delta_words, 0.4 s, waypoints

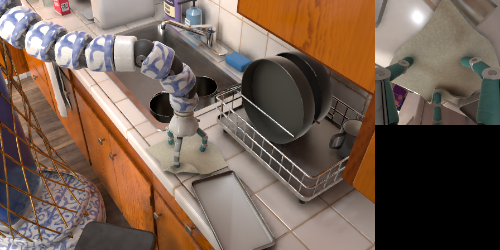R -13 946 921, -1 100 -5, 68 -3 -74, 106, tips 0 -61 145, 52 29 145, -54 31 145. Camera 964, 0 67 74, 100 0 0

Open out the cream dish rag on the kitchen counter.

R left 6 down 1 near 5 tipaway 1 open 36t500482499i518511498m486508499
